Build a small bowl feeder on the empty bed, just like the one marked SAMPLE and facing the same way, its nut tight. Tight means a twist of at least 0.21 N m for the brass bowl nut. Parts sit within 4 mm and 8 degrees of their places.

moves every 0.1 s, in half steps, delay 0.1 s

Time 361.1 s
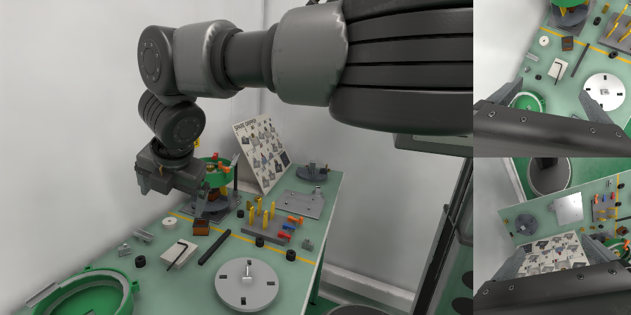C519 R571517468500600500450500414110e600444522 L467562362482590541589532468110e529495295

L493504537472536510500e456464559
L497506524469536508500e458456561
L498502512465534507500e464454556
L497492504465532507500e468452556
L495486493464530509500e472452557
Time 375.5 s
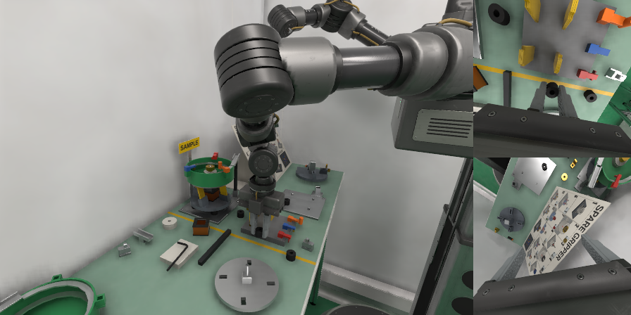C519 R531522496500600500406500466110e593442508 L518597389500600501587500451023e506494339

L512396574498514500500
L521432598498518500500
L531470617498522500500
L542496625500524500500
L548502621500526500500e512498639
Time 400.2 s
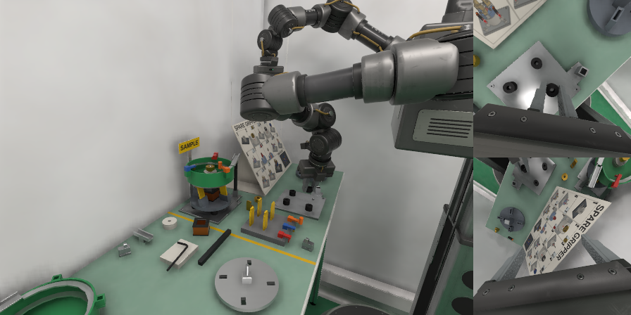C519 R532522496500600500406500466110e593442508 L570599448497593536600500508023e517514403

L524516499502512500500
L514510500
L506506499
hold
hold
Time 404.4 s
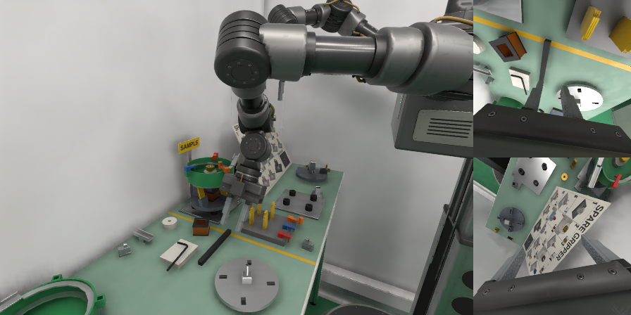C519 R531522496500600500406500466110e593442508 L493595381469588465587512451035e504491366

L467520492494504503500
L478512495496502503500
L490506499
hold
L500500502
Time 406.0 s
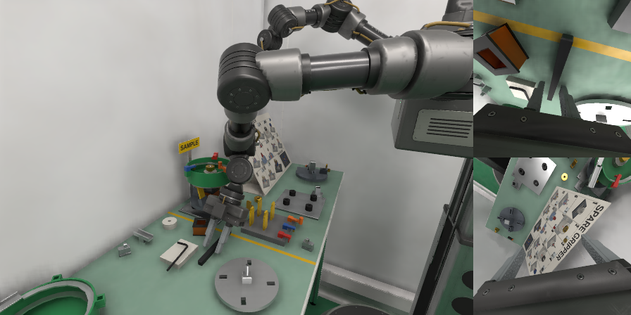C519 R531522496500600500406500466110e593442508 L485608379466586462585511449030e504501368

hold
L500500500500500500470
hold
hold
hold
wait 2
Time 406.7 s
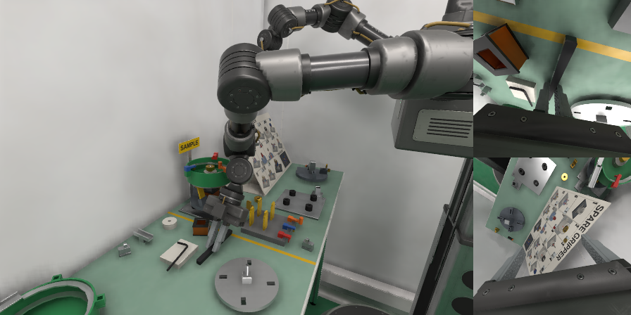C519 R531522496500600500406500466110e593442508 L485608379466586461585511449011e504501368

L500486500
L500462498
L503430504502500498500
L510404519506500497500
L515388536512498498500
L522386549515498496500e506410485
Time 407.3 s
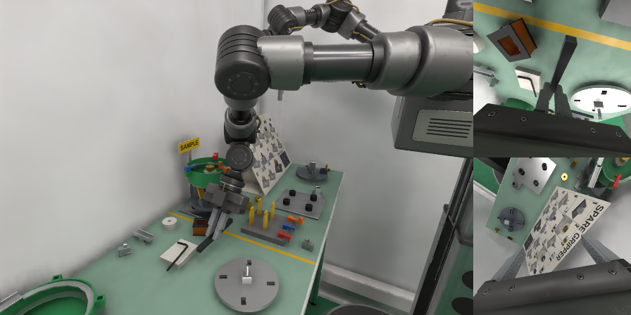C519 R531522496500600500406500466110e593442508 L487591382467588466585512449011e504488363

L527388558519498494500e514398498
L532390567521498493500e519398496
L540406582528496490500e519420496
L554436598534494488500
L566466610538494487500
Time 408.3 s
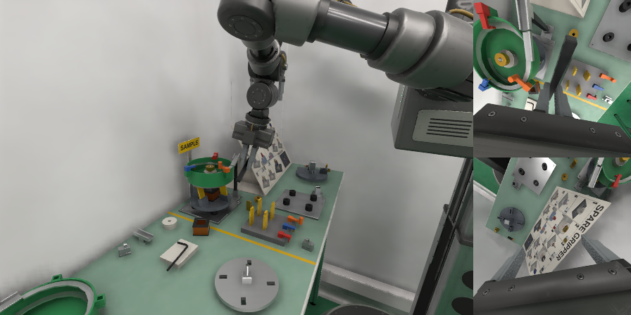C519 R531522496500600500406500466110e593442508 L515565427486597518592520466011e506472363

L609498591547494480500
L616498586547494480500
L621496579545494480500e493558523
L622496569545496478500e495562526
L625496563546496476500e495584520
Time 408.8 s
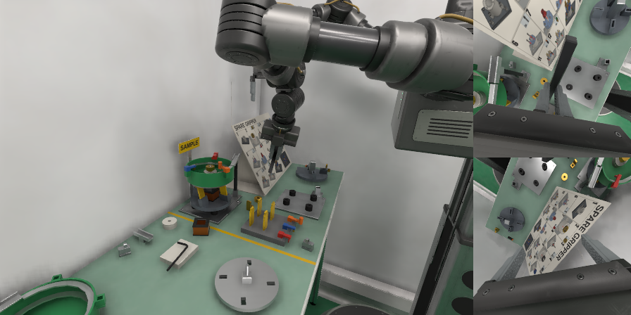C519 R531522496500600500406500466110e594442508 L539565446497587549596517477011e504484368

L626498555546496476500e498612518
L619510544543496477500e505644507
L605530532537498481500
L588546524533498482500
L575560516526498485500
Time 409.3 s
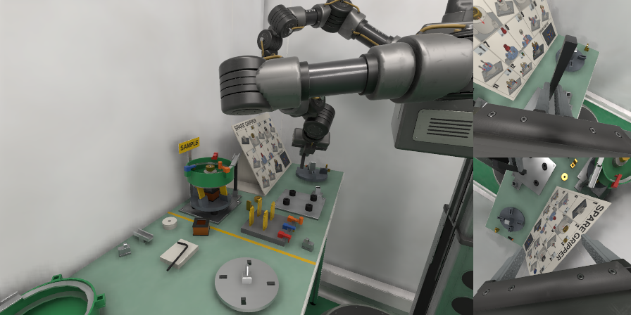C519 R531522496500600500406500466110e593442508 L570569458510563577598505483011e508520367

L563570508524496487500
L548566504517498492500
L534556500513498494500
L520536503508498497500
L514528502506498497500
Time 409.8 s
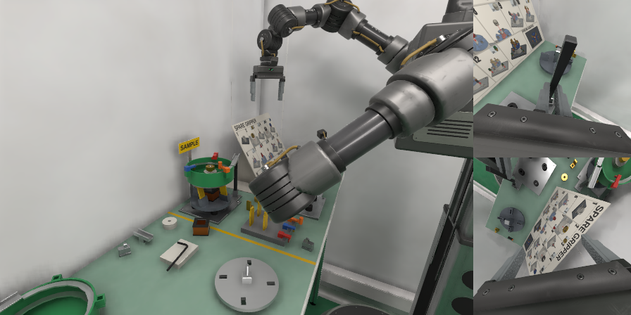C519 R532522496500600500406500466110e593442508 L580583460513551585599500485011e528556350

L506514501
hold
hold
hold
L502500500
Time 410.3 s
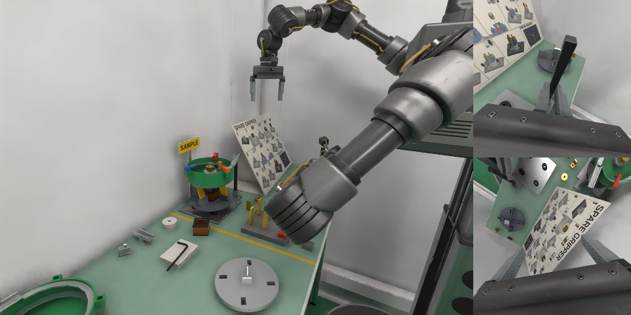C519 R531522496500600500406500466110e593442508 L581584460513550586599500485011e531559348

L504500503496500499500
L504498503490500501500
L503496504486500502500
L503498504484502502500
L501500504486502502500
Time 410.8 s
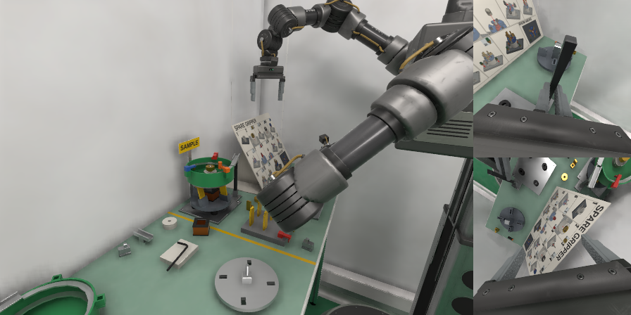C519 R531522496500600500406500466110e593442508 L582584461513556582599499485011e525554356

L500504502490500501500
L500504500
hold
hold
hold
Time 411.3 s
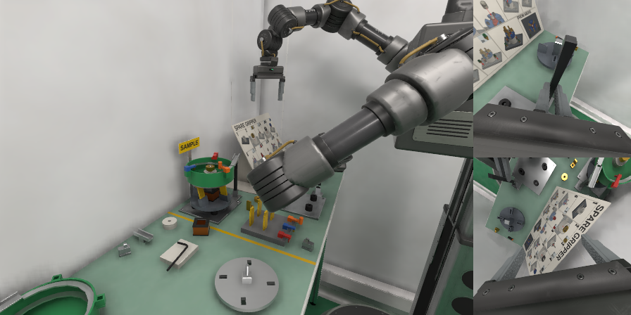C519 R531522496500600500406500466110e593442508 L582585461513560579599499485011e522551361

hold
L502508500
L502514498
L500516498
L500514500
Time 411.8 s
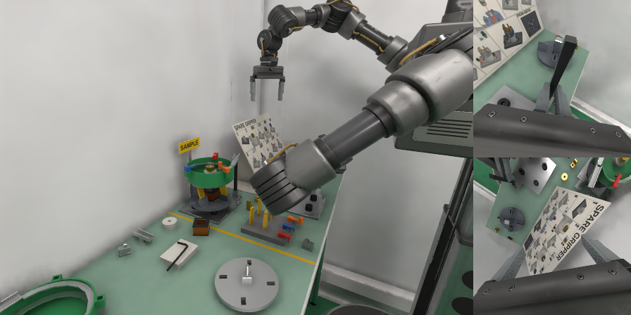C519 R531522496500600500406500466110e593442508 L582587461513560579599499485011e524553359

L500512500
L500510500
hold
hold
L500510500
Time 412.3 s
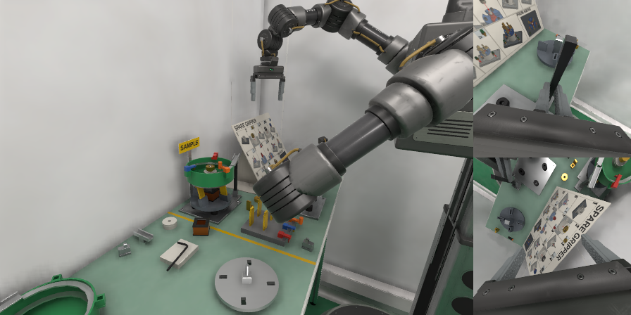C519 R532522496500600500406500466110e593442508 L582588461513559580599499485011e525554358

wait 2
L500504500
L500500500
L501500496
L499500494
L501502494
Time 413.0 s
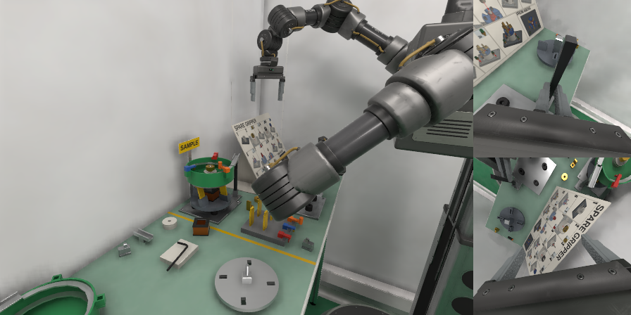C519 R531523496500600500406500466110e593442508 L582588460513560579599499485011e525554358

L502502498
L504504503
L503504506e496498512
L501504506e497496510
L499506508e497498506
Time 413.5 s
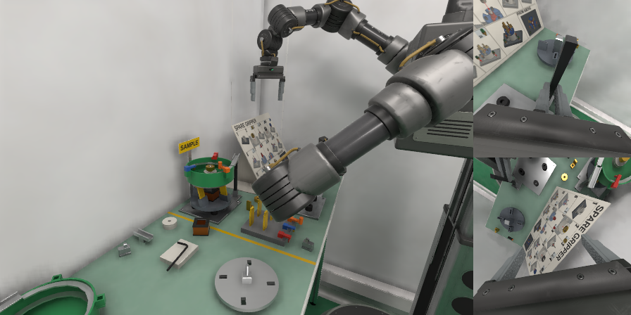C519 R531522496500600500406500466110e593442508 L582588461512560579599499485011e525554359

L497506504e500498500
L496506499e501500496
L496506497e501502494
L497506496e501502494
L499506494e501502496
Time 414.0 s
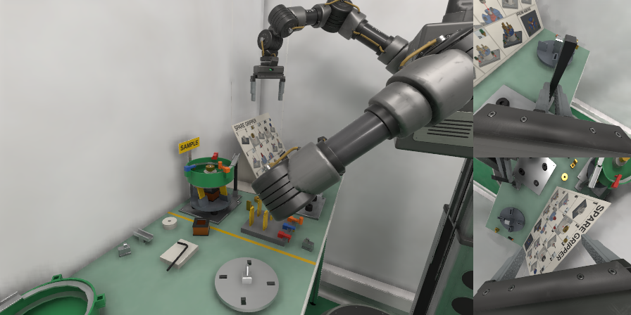C519 R532522496500600500406500466110e593442508 L582588461513559580599498485011e525554358

L501508494e502502498
L502508498e499502504
L502508500e499498508
L502510500e499498508
hold
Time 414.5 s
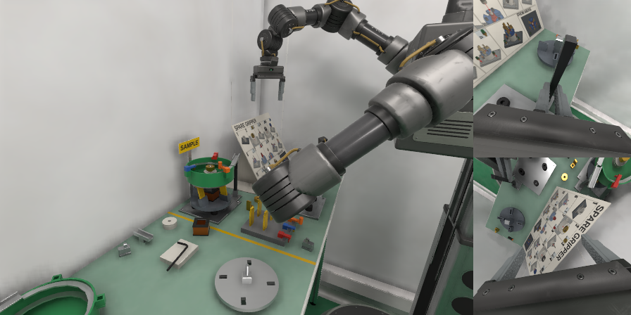C519 R532522496500600500406500466110e593442508 L582588461512559580599499485011e525554358

hold
hold
L500500500
L500490500
L502484500
L502484500
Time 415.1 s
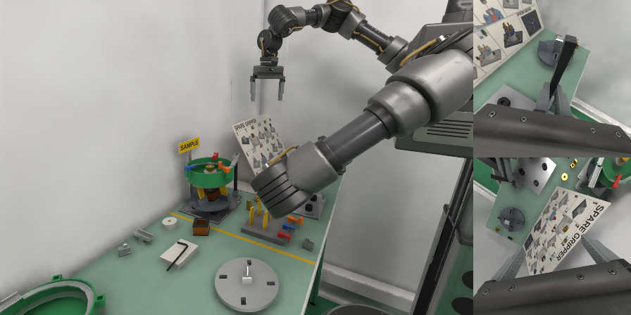C519 R531522496500600500406500466110e594442508 L582586461512560579599499485011e523552360

L502490500
hold
hold
hold
L500508500502500500500
L500516498502500498500
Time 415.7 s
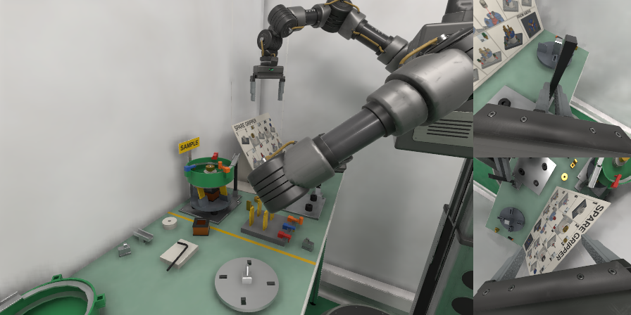C519 R531522496500600500406500466110e594442508 L582586461513560579599499485011e523552360

L498520498
L498516498502500500500
L500512500
hold
L500510500
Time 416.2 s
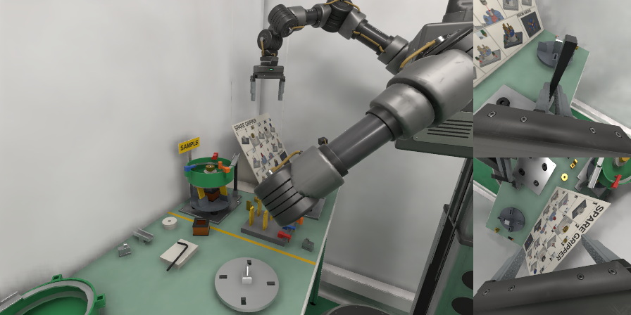C519 R532522496500600500406500466110e593442508 L582588461513558581599499485011e526555356

hold
hold
L500504500
L500500500
L501500496
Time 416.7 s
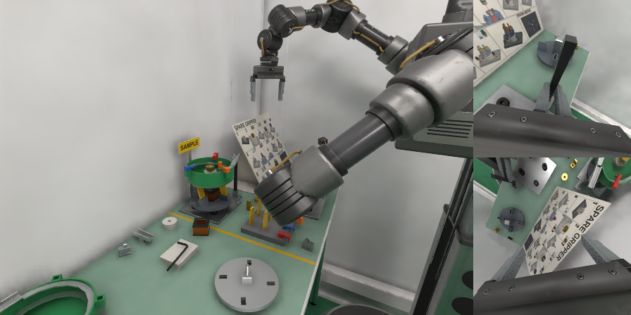C519 R532522496500600500406500466110e593442508 L582588461513559580599499485011e526555357

L501502494
L503502496
L504502501
L504502503
L503502504
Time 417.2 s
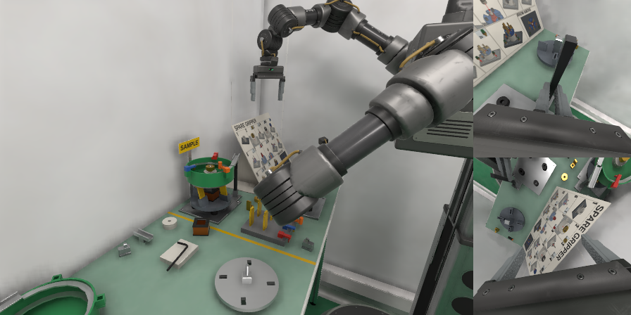C519 R531522496500600500406500466110e593442508 L582588460512559580599499485011e526555357

L501504506
L499504506
L497504504
L496504501
L496504499
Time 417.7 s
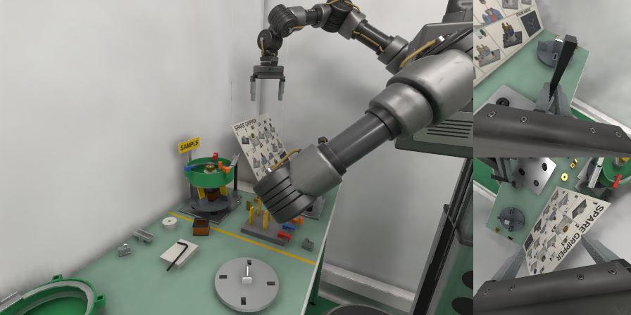C519 R532522496500600500406500466110e593442508 L582588461513559580599498485011e525554357

L496504497
L497506496
L499506496
hold
L500508500
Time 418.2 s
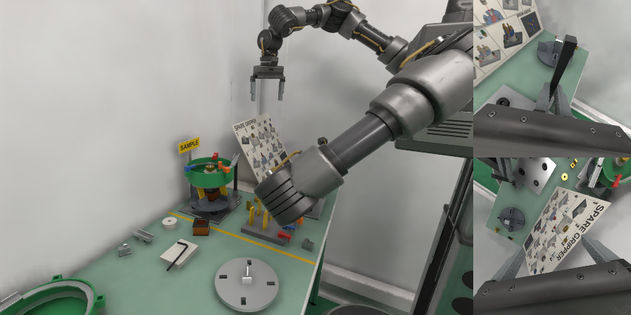C519 R532522496500600500406500466110e593442508 L582588461513558581599499485011e526555356

L500510500
hold
hold
L500500498
L500490498
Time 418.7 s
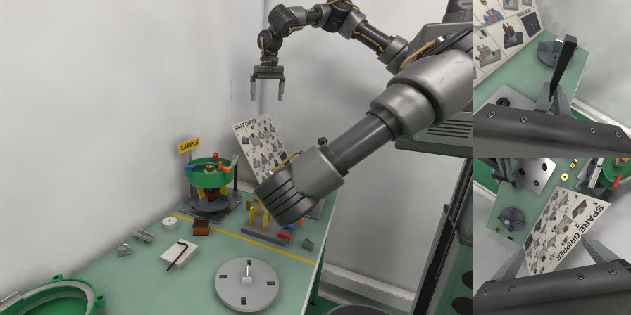C519 R532522496500600500406500466110e593442508 L582588461513558580599499485011e526555356

L500484500
L502482502
hold
hold
hold
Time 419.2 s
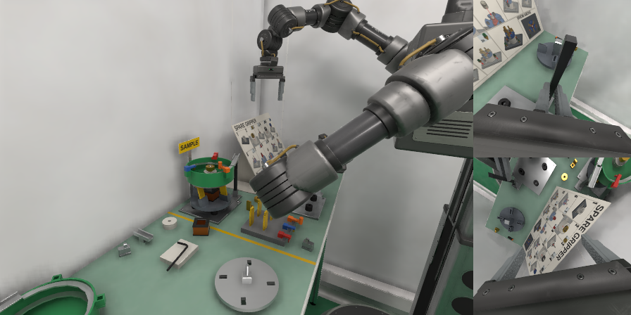C519 R532522496500600500406500466110e593442508 L582585461513559580599499485011e524553359

hold
L498506500
L496512499502500500500
L497512496
L499508494
L503504496
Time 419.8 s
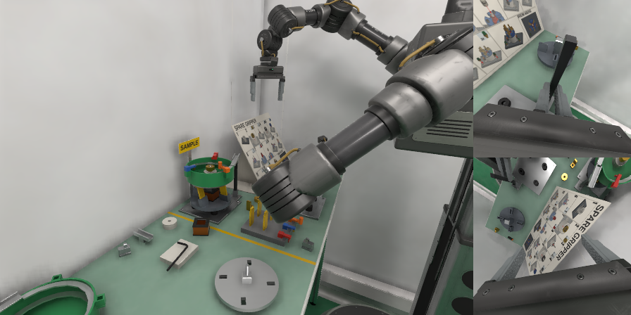C519 R531522496500600500406500466110e593442508 L581587460513558580599499485011e526555356

L506502501
L506502503
L503500504
L499500504
L495500505
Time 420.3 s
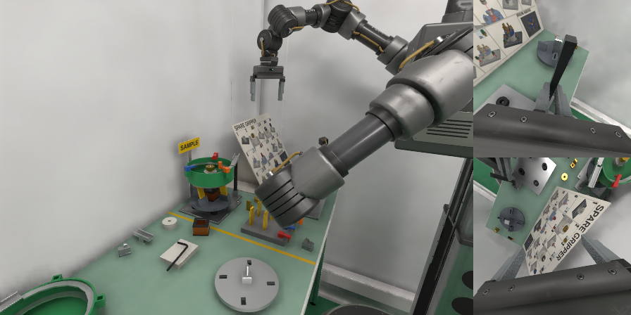C519 R531522496500600500406500466110e593442508 L582588460513558580599499485011e526555356

L494500503
L494500501
L496500497
L499500496
L501502494
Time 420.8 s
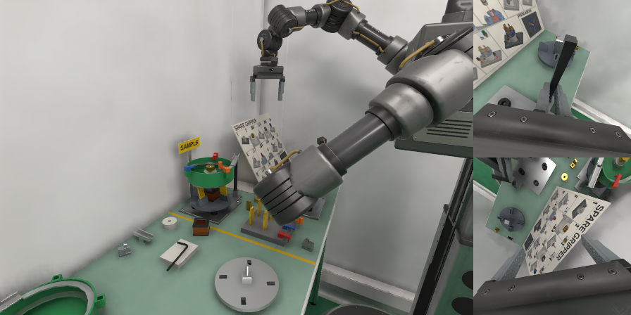C519 R531522496500600500406500466110e593442508 L581588461513558580599499485011e526555356

L505502495
L504504499
L504508503
L501510504
L502512502
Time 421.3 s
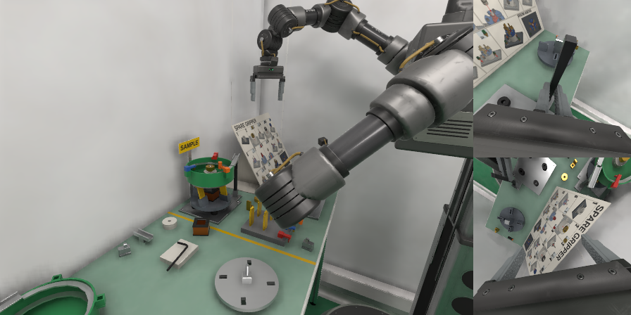C519 R532522496500600500406500466110e593442508 L582588460513558581599499485011e527556355

hold
L500512500
hold
hold
L500502500e490488513
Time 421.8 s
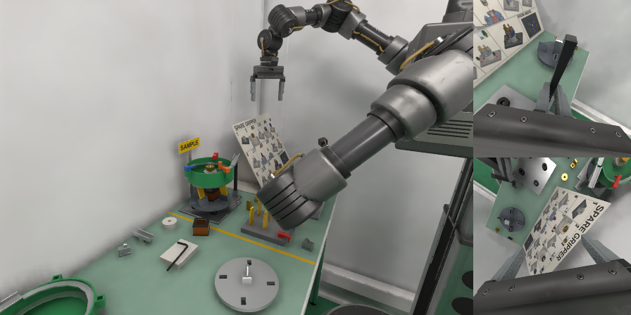C519 R532522496500600500406500466110e593442508 L582588460513557581599499485011e527556355

L500492500
L500486500
L500484502
L500490500
L502494500
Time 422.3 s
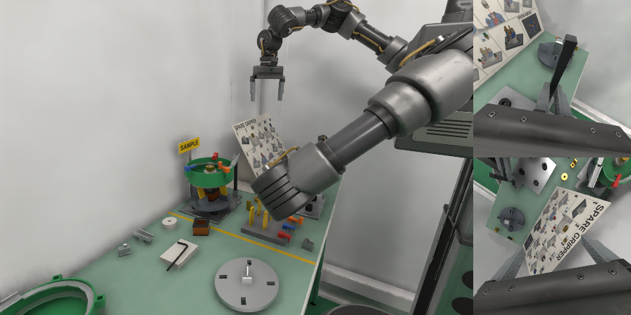C519 R531522496500600500406500466110e593442508 L581586460513558580599499485011e524553358

hold
hold
L500500500
L500502500
L500506500502500498500
L500508500504500499500
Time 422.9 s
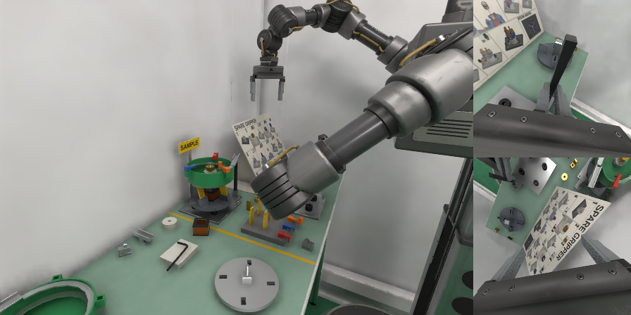C519 R531522496500600500406500466110e593442508 L582586461513558580599499485011e524553357

L500508500
L498506498
L499504496
L501504496
L504502499
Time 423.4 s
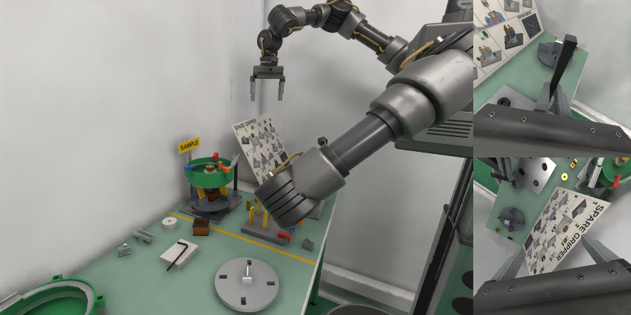C519 R531522496500600500406500466110e593442508 L581587460513557581599498485011e526555354

L504502503
L503500504
L501500506
L499500506
L496502503
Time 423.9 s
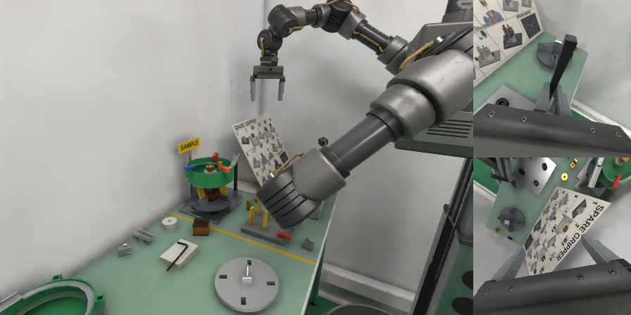C519 R531522496500600500406500466110e593442508 L582588461513557581599498485011e527556355

L496502499
L495500495
L497500494
L499502494
L503502496
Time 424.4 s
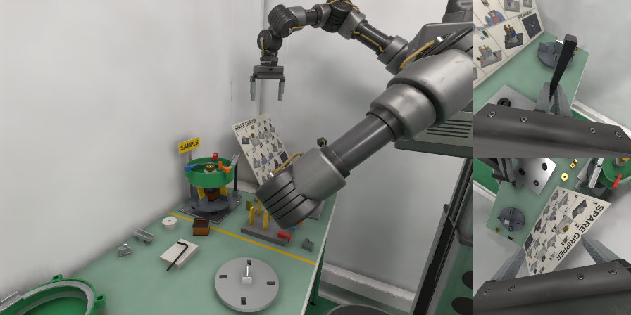C519 R531522496500600500406500466110e593442508 L581588460513556582599499485011e527556354

L504504497
L504506501
L504508503
L504512503
hold
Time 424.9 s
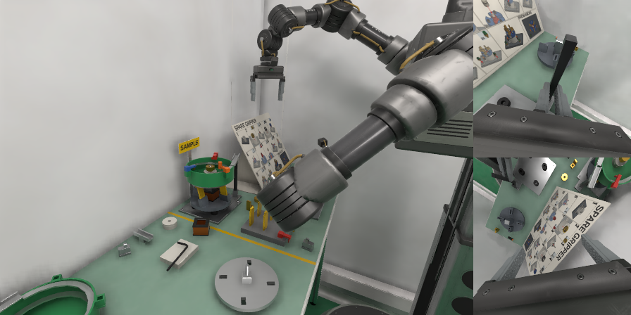C519 R532522496500600500406500466110e593442508 L581588460513556582599499485011e527557354

L502512502498500498500
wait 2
L502512500
L502510500
L502502500
L502492500
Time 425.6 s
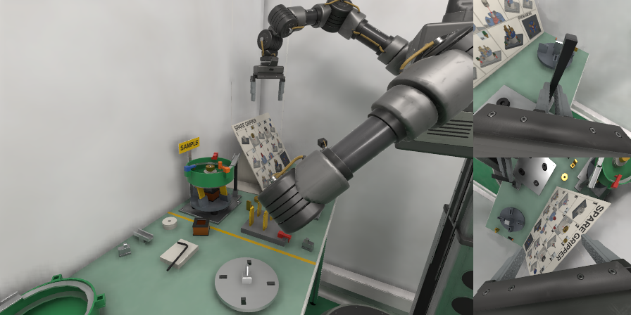C519 R532522496500600500406500466110e593442508 L581588461513555582599498485011e528557353

L502488500
L502484500
hold
hold
hold
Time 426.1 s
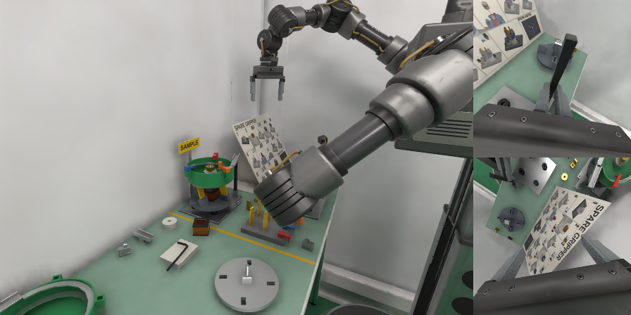C519 R531522496500600500406500466110e593442508 L582586461513557581599498485011e526555355

hold
L500502500502500500500
L500504498
L500506498504500501500
L500506498
L502508498
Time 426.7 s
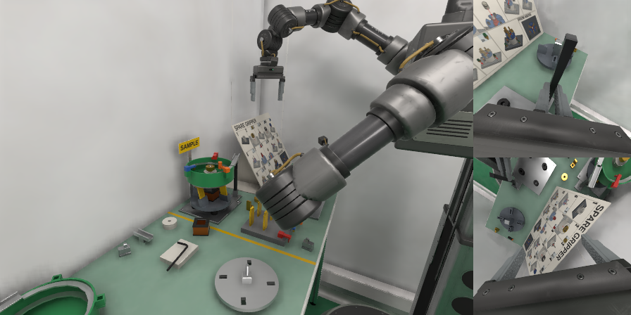C519 R531522496500600500406500466110e593442508 L582587460513555582599498485011e528557353

L500504498
L502502498
hold
L504502503
L503502504
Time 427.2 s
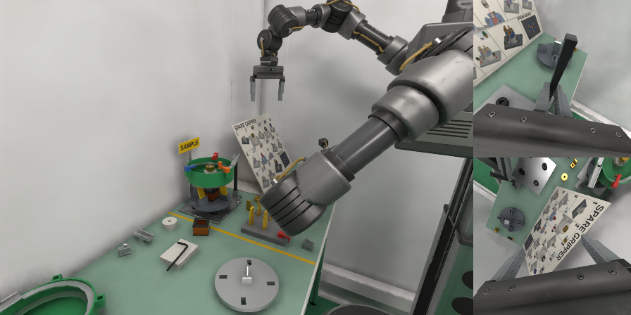C519 R531522496500600500406500466110e593442508 L582588460513555583599498485011e529558352

L499502506
L495500505
L494500503
L496500499
L496500497
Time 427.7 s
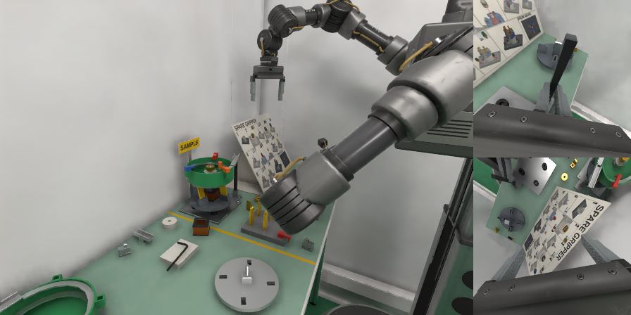C519 R531522496500600500406500466110e593442508 L582588461513555582599498485011e528557353

L499500496
L503502494
L505502495
L504506499
L504508503
